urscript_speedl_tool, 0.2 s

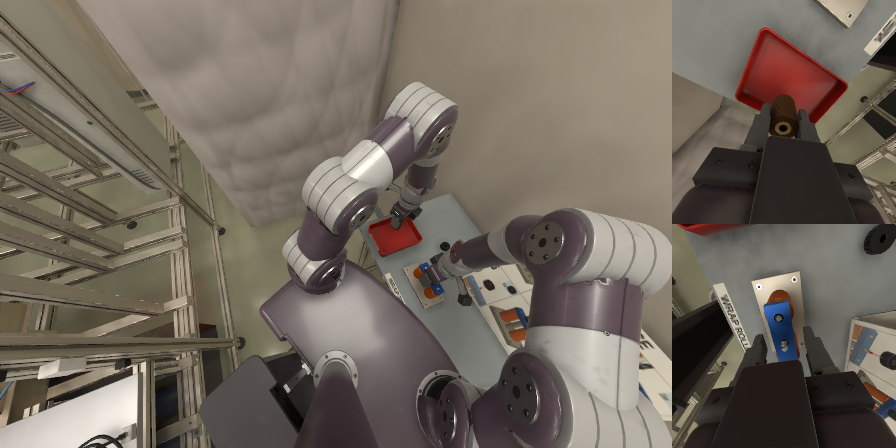R 308 719 174, 0 100 0, 93 0 37, 54. L 223 700 375, 0 100 0, -75 0 -66, 37. Base. Camera 1689, 0 89 46, 100 0 0

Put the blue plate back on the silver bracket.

speedl(in_tool([0.000, 0.000, -0.033, 0.00, 0.00, 0.00]), a=5) # right
rq_move(109) # right
speedl(in_tool([0.000, 0.000, 0.000, 0.00, 0.00, 0.00]), a=5) # left
rq_move(188) # left
set_base([0.000, 0.000, 0.00])
